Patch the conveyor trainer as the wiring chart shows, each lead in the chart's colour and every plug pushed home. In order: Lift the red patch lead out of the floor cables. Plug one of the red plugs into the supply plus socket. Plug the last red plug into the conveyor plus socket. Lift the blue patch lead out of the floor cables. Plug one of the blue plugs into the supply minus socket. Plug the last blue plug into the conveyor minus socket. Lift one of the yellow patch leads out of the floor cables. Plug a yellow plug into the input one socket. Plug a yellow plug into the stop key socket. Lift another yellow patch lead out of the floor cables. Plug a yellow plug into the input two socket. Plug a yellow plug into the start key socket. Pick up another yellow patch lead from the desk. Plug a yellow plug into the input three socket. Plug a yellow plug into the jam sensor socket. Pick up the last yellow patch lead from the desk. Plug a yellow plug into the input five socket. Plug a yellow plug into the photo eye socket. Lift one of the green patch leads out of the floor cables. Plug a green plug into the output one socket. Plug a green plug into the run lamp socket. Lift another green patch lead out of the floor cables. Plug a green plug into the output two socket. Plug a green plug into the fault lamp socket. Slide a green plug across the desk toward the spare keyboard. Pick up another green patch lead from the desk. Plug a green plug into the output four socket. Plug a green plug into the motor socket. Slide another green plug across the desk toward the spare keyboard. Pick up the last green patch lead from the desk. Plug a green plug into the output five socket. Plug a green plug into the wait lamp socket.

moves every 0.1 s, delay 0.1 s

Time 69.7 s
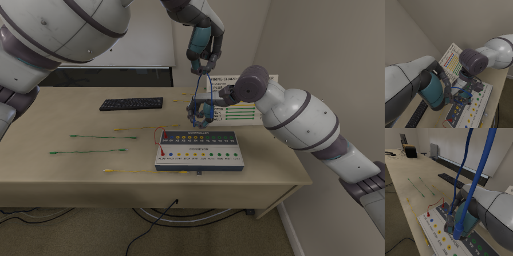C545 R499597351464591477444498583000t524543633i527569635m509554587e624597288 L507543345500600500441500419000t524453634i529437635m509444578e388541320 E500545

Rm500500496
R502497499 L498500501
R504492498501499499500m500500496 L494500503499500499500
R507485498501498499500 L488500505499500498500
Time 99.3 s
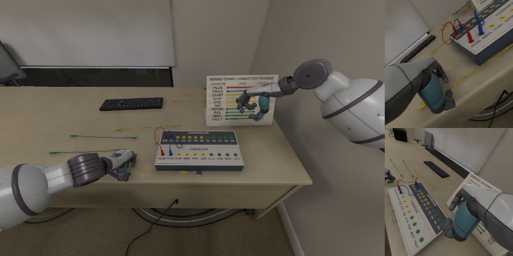C545 R556600367478596485444500583012t524535633i526581635m509554593e649581267 L426654333500600500488500401012t524465633i526419636m509446592e333575238 E500545

L500504500
L500505500
L500505500
L501505500
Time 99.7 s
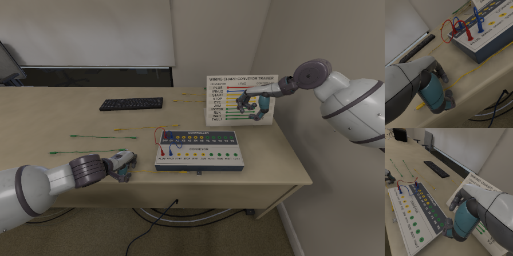C545 R556600367478596485444500583012t524535633i526581635m509554593e649581267 L426656333500600500488500401012t524465633i526419636m509446592e333576238 E500545

L501505499
L500500500
hold
L500500500
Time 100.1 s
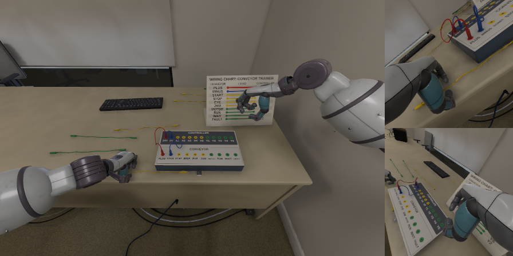C545 R556600367478596485444500583012t524535633i526581635m509554593e649581268 L426657333500600500489500401012t524465633i526419635m509446592e333577238 E500545

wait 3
Lt500499500i500502500
Lt500496500i501505500
hold
L500500499i501505500
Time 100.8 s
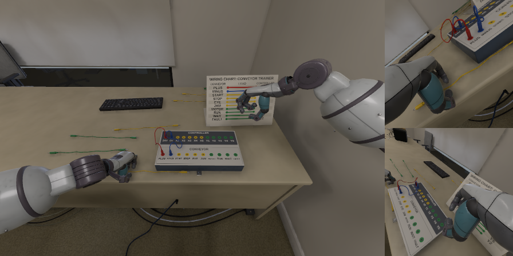C545 R556600367478596485444500583012t524535633i526581635m509554593e649581267 L426657333500600500488500401008t524463633i526422635m509446592e333577238 E500545

Li500505500
L500500500t499498500i500505500
Lt499497500i500505500
Lt500496500i501505500
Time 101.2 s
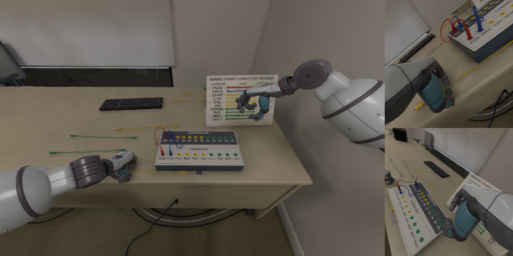C545 R556600367478596485444500583012t524535633i526581635m509554593e649581267 L426657333500600500488500401003t524460633i527427635m509446592e333576238 E500545

Lt500496500i500505500
Lt500496500i500505500
Lt500496500i500503500
Lt500496500i500505499
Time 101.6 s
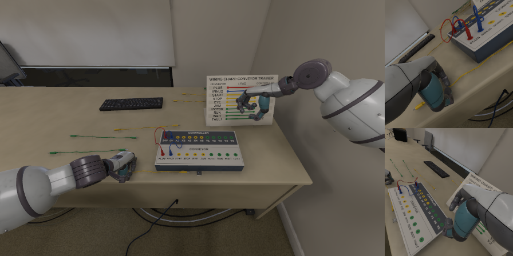C545 R556600367478596485444500583012t524535633i526581635m509554593e649581267 L426657333500600500488500401000t524456633i528433635m509446592e333577238 E500545

L500501500t500496500i500504499
L500502500t500495500
Lt500500499i500501500
Lt501498498i501503498
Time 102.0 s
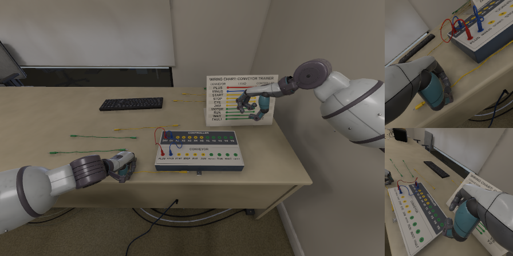C545 R556600367478596485444500583012t524535633i526581635m509554593e649581268 L426657333500600500488500401000t524453634i528436636m509446592e333577238 E500545

Lt501495497i501505497m500500496
hold
Lm500500496
Lm500500496
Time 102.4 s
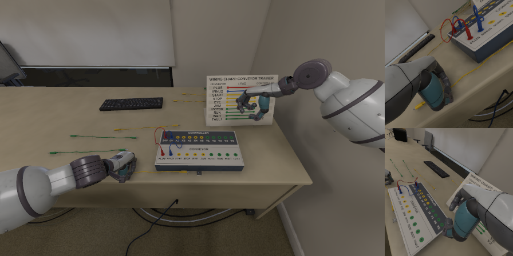C545 R556600367478596485444500583012t524535633i526581635m509554593e649581267 L426657333500600500488500401000t524453633i528436635m509446589e333577238 E500545

Lm500500496
L500501500m500500496
L500499500m500500496
L500495500m500500496
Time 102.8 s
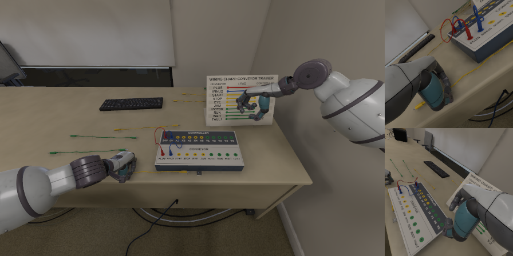C545 R556600367478596485444500583012t524535633i526581635m509554593e649581267 L426657333500600500488500401000t524453633i528436635m509445584e333577238 E500545

L500491500m500500496
L500485500m500499497
L500479500500501500500
L500473500500502500500
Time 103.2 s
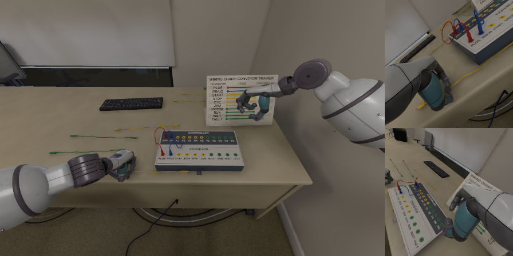C545 R556600367478596485444500583012t524535633i526581635m509554593e649581267 L426654333500600500488500401000t524453633i528436635m509445579e332575238 E500545

L500467501500502500500
L500461501500503499500
L500457501499503499500
L500452500499504500500
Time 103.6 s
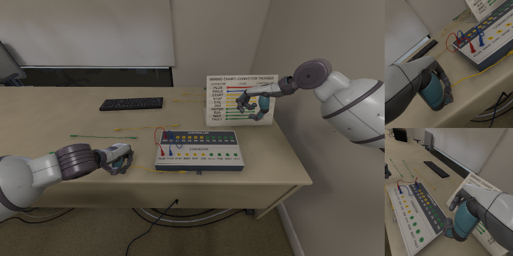C545 R556600367478596485444500583012t524535633i526581635m509554593e649581267 L426640333500600500485500401000t524453633i528436635m509444579e331569237 E500545

L500448500500504500500
L500445500500504500500
L500444501499504500500
L500444501499504500500e497480502
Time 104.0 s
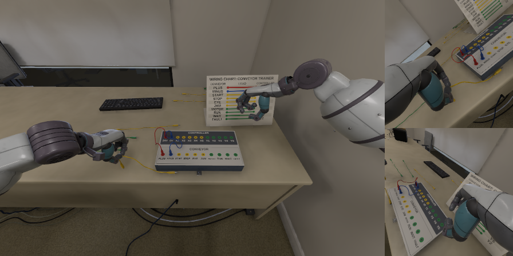C545 R556600367478596485444500583012t524535633i526581635m509554593e649581268 L426617333500600500479500402000t524453633i528436635m509444579e328558237 E500545

L500444501500504499500
L500444501500504499500
L501444500499505500500
L500444500499505500500
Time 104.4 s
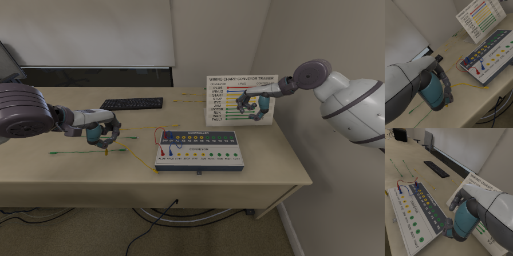C545 R556600367478596485444500583012t524535633i526581635m509554593e649581267 L426596333500600501474501403000t524453633i528436635m509444579e327552237 E500545

L500444501499504500500
L500444501499504500500
L501444501500504500500
L503446502500504500500e506499526
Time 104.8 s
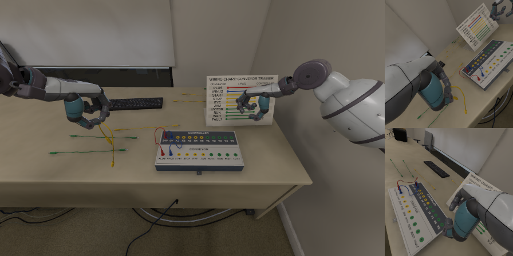C545 R556600367478596485444500583012t524535633i526581635m509554593e649581267 L426570332500600500467500406000t524453633i528436635m509444579e329551244 E500545

L505449503499505499500e509498531
L510454504499505500500
L515459506499504500500
L522466508499504500500
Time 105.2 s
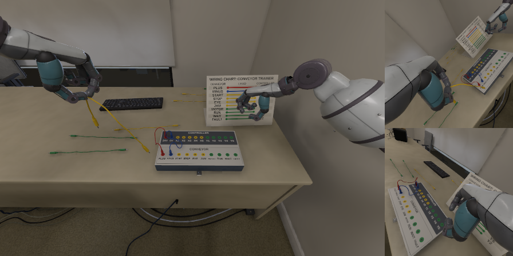C545 R556600367478596485444500583012t524535633i526581635m509554593e649581268 L428552333500600500461500408000t524453633i528436635m509444579e332550254 E500545

L527471510500504500500
L533477511500504500500
L538482512500504500500
L544487514500505500500
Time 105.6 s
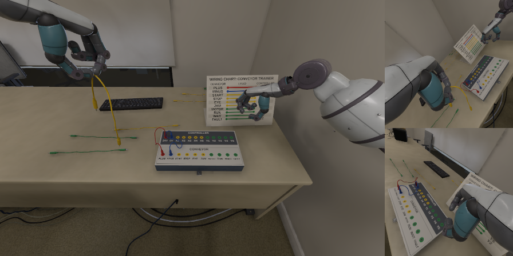C545 R556600367478596485444500583012t524535633i526581635m509554593e649581268 L441538337501600500456500410000t524453633i528436635m509444579e345550279 E500545

R500500500 L548492516500505500500
R498500500 L551495517500504500500
R494499499 L552497517500504500500e539494543
R485498496500500501500 L552497516500504500500e539492539
